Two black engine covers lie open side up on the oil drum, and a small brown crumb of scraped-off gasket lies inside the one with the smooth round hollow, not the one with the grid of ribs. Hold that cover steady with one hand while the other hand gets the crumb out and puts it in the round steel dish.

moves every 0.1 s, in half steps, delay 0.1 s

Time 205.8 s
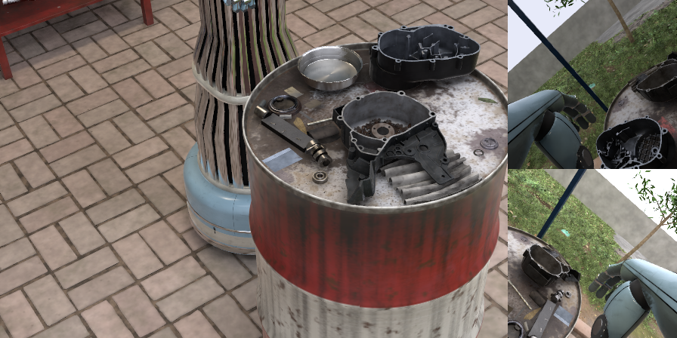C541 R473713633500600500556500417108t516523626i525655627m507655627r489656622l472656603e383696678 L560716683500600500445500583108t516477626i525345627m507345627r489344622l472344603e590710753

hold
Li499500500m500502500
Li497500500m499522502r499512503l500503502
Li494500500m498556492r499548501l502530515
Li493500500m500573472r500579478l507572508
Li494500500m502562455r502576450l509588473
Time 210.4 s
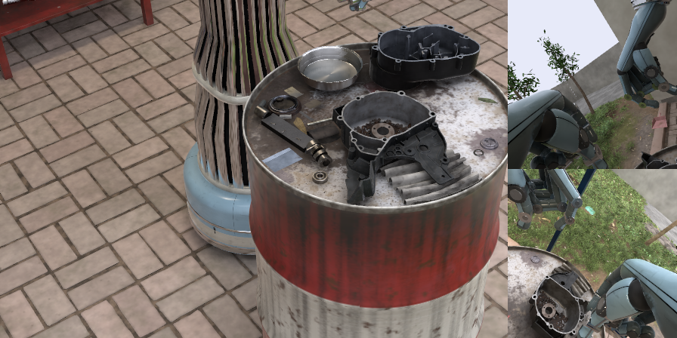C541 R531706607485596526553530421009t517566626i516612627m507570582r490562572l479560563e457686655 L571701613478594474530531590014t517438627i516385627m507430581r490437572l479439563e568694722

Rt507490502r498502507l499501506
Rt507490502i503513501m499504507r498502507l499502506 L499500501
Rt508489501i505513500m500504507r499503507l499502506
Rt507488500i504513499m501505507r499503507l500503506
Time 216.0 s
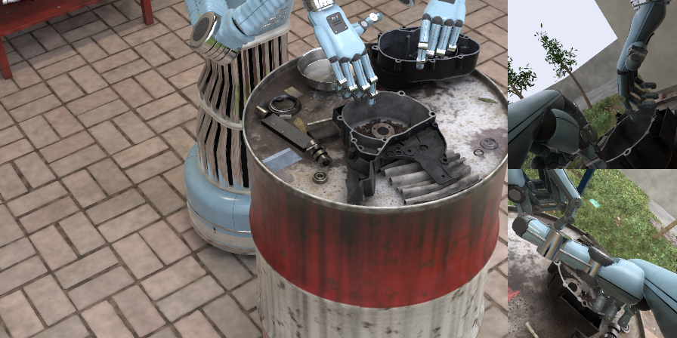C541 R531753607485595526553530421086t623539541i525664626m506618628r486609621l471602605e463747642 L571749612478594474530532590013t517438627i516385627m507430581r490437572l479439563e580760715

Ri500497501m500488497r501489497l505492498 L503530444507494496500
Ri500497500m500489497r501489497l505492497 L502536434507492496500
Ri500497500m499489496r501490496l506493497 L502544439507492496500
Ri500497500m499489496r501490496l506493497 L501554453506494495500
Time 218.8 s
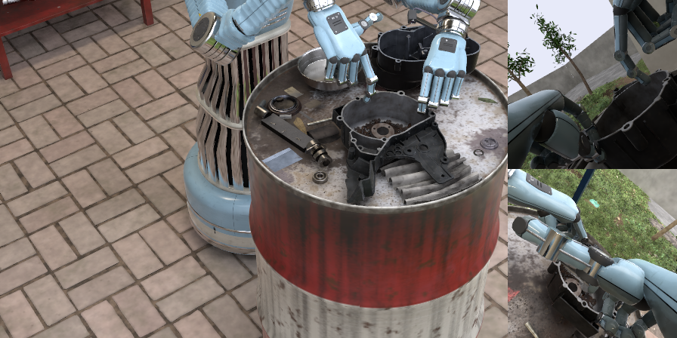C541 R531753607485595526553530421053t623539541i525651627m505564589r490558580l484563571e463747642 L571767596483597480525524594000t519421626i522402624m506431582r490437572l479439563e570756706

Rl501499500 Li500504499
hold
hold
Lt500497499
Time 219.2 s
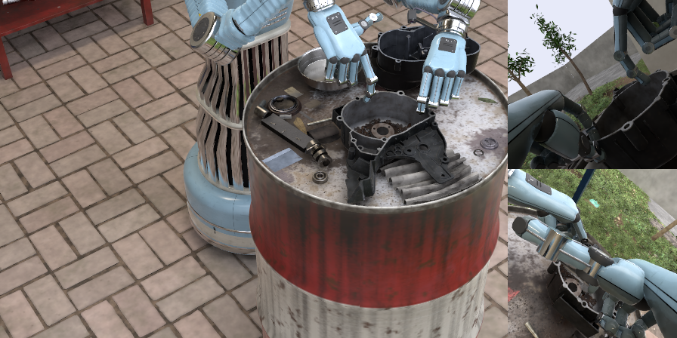C541 R530753607485595526553530421053t623539541i525651627m505564589r490558580l484563571e463747642 L571767596483597480525524594000t519421626i523402624m506431582r490437572l479439563e570756707

Li500504498
hold
hold
Li500504499
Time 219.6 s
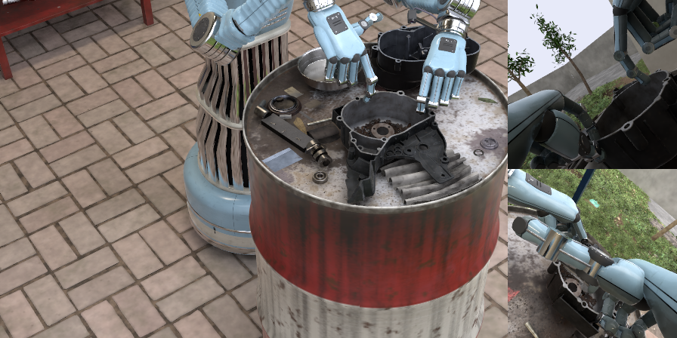C541 R531754607485595526553530421053t623539541i525651627m505564589r490558580l484563571e463747642 L571767596483597480525524594000t520420626i523403624m506431582r490437572l479439563e570756707

hold
hold
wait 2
L500498503
L498498504
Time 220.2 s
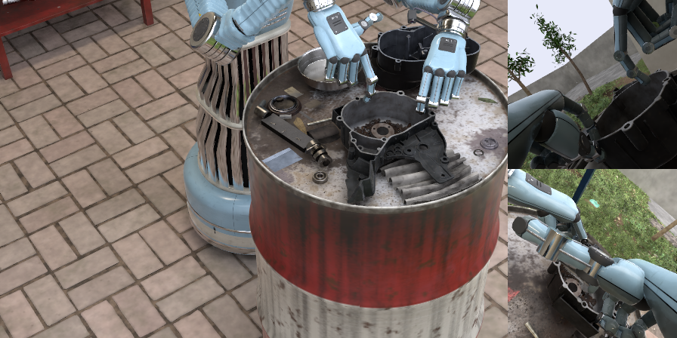C541 R531754607485595526553530421053t623539541i525651627m505564589r490558580l484563571e463747642 L571767596483597480525524594000t520420626i523403624m506431582r490437572l479439563e570756707

L498500507
L497500508
L498502507
L498502507
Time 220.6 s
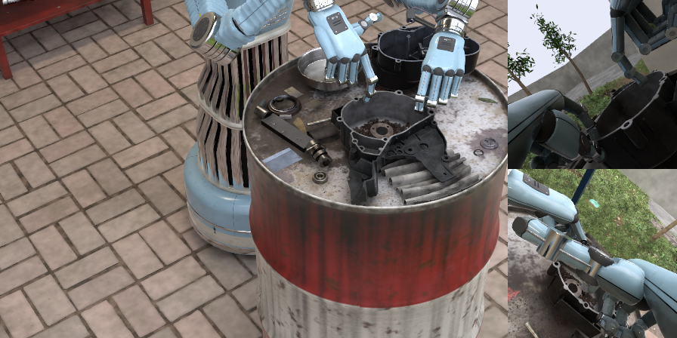C541 R531753607485595526553530421053t623539541i525651627m505564589r490558580l484563571e463747642 L570767597483597480525524594000t520420626i523403624m506431582r490437572l479439563e571758708

hold
L497502506
L498502504
hold
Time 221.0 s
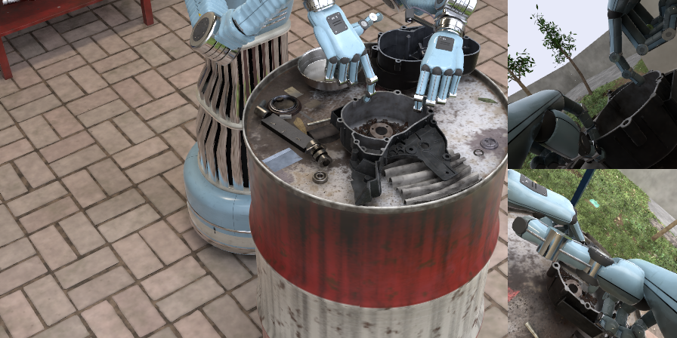C541 R531753607485595526553530421053t623539541i525651627m505564589r490558580l484563571e463747642 L570767598483597480525524594000t520420626i523403624m506431582r490437572l479439563e572760708

hold
R504500475497490497500e487490498
R507502445493480493500e483486496
R508504425493476490500e489490499
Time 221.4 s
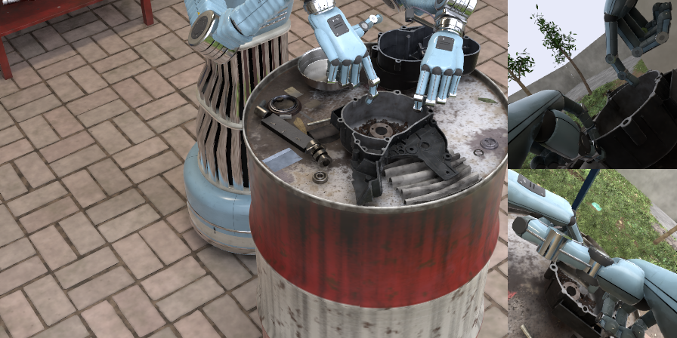C541 R531754601485596523560527425053t623539541i525651627m505564589r490558580l484563571e461746642 L570768598483597480525524594000t520420626i523403624m506431582r490437572l479439563e572759708

R511506417492472488500
R511504417491472487500
R510504424491476487500
R507504439491482490500
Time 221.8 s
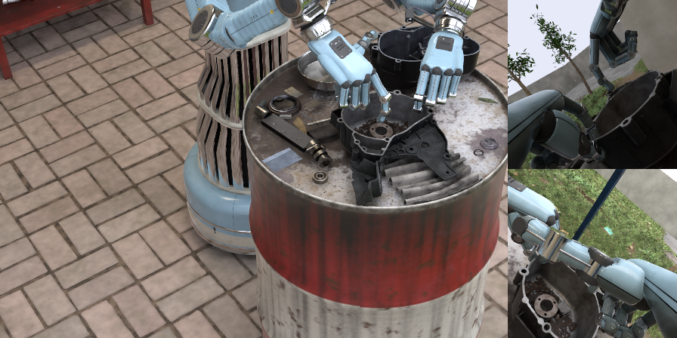C541 R534755583489598516576518437053t623539541i525651627m505564589r490558580l484563571e464742642 L570768598483597480525524594000t520420626i523403624m506431582r490437572l479439563e572759708

R507502456493486493500
R503500476
R502500493496498498500
hold
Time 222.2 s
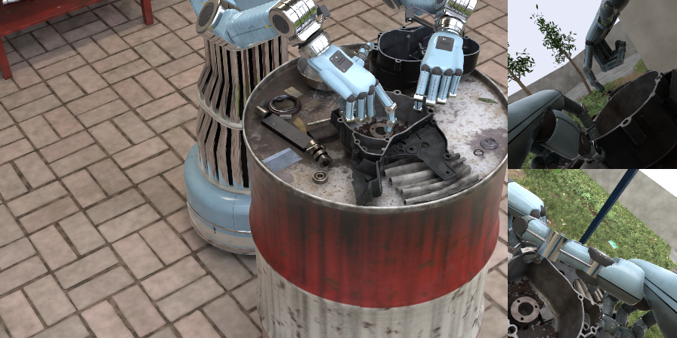C541 R535756577492599513580514442053t623539541i525651627m505564589r490558580l484563571e467739643 L570768598483597480525524594000t520420625i523403624m506431582r490437572l479439563e572759708

hold
R511498515500510503500
R520500531503518506500
R526500538502522509500
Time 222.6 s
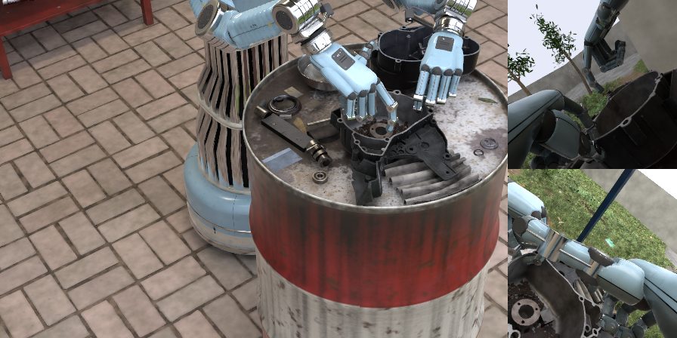C541 R537756580491599513576516437053t623539541i525651627m505564589r490558580l484563571e467741643 L570768598483597480525524594000t520420626i523403624m506431582r490437572l479439563e572759708

R528500540502526509500
R527500543501526507500
R525508540502524509500
R517534531504520507500
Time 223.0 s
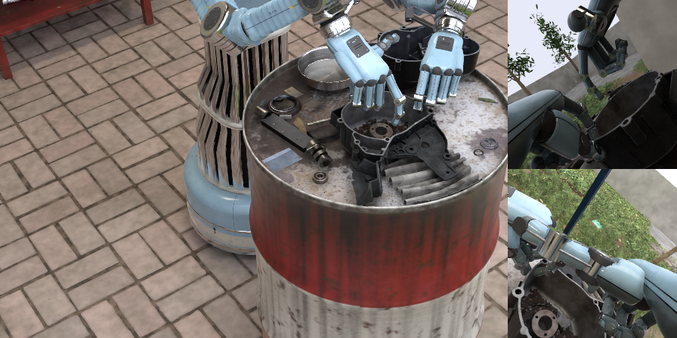C541 R542757589487598517561521423053t623539541i525651627m505564589r490558580l484563571e471743644 L570768598483597480525524594000t520420625i523403624m506431582r490437572l479439563e572759708

R509558522505514506500
R499570514504510504500
R498566510503506503500
R497552508
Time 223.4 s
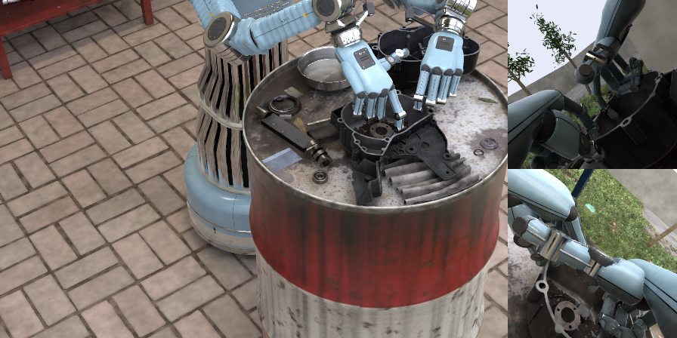C541 R543770593486597520553525419053t623539541i525651627m505564589r490558580l484563571e470751644 L570768598483597480525524594000t520419625i523403624m506431582r490437572l479439563e572759708

R497536506
R497518503
hold
Ri499499500
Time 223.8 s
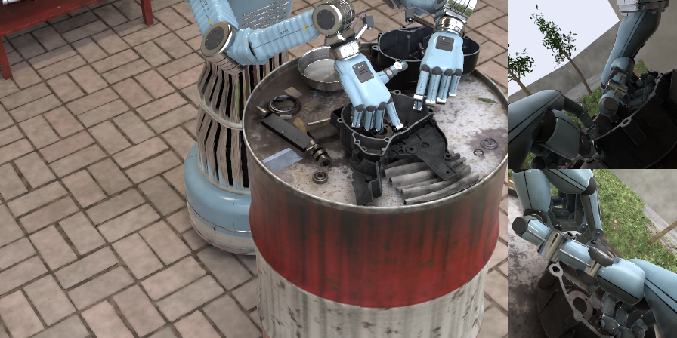C541 R543775594486597521553525419053t623539541i525651627m505564589r490558580l484563571e468755644 L570768598483597480525524594000t520419625i523403624m506431582r490437572l479439563e572759708

hold
R500500500
R500504503499498499500
R500506503497496497500
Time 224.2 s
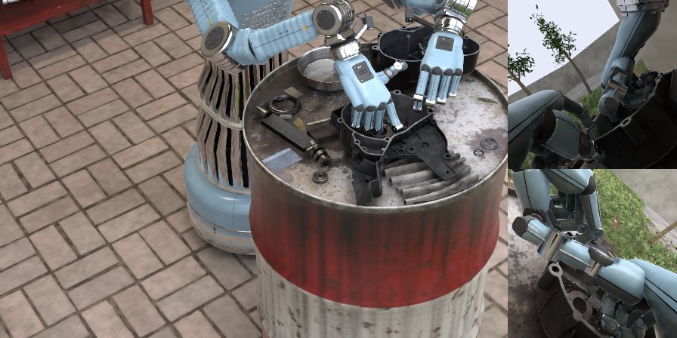C541 R543776594486597520554525419053t623539541i525650627m505564589r490558580l484563571e468756644 L570768598483597480525524594000t520419625i523403624m506431582r490437572l479439563e572759708

R499504501
Ri501501500
hold
hold
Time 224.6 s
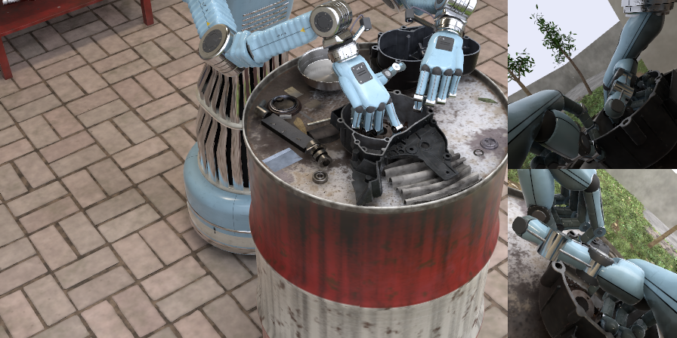C541 R543776594486597519555523420053t623539541i525651627m505564589r490558580l484563571e467757644 L570768598483597480525524594000t520419625i523403624m506431582r490437572l479439563e572759708

hold
R501502501
hold
hold
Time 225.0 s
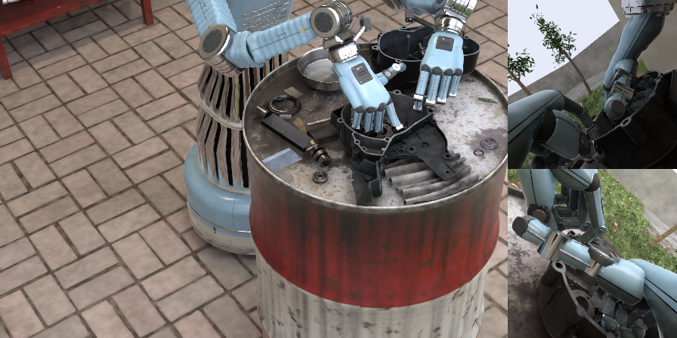C541 R543777594486597519555524420053t623539541i525651627m505564589r490558580l484563571e467757644 L570768598483597480525524594000t520419625i523403624m506431582r490437572l479439563e572759708

Ri499499500
hold
Ri499500500
R499500501
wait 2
R500500500i501499500
hold
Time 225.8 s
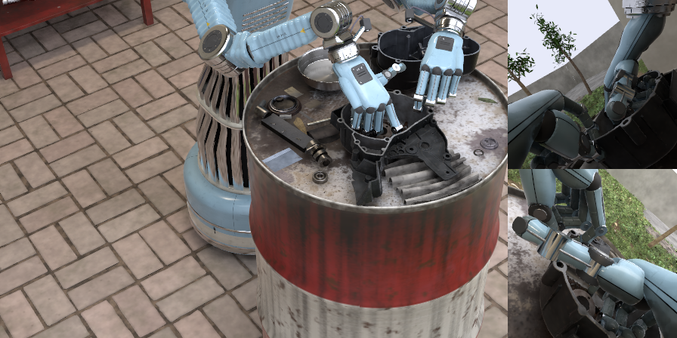C541 R543777594486597519555524420053t623539541i525651627m505564589r490558580l484563571e467757644 L570768598483597480525524594000t520419625i523403624m506431582r490437572l479439563e572759708

hold
hold
R499502501
Ri499501500
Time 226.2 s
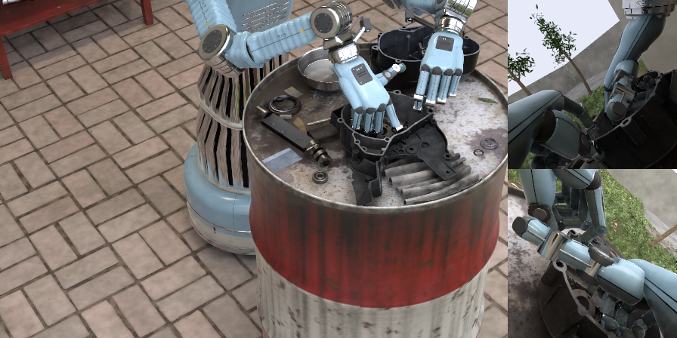C541 R543777594486597519555524420052t623539541i526650627m505564589r490558580l484563571e467757644 L570768598483597480525524594000t520419625i523403624m506431582r490437572l479439563e572759708

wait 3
Ri499500500
R500500500
hold
hold
R501498501504500502500
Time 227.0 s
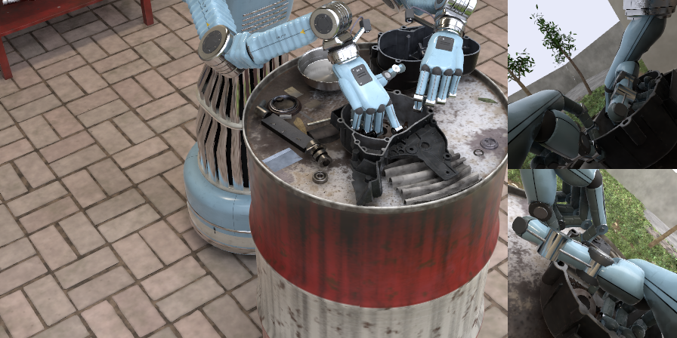C541 R543777594486597519555524420053t623539541i524651628m505564589r490558580l484563571e467757644 L570768598483597480525524594000t520419625i523403624m506431582r490437572l479439563e572759708

R503498500507500505500i500499499
R503498500
Ri501500499
Ri502502500
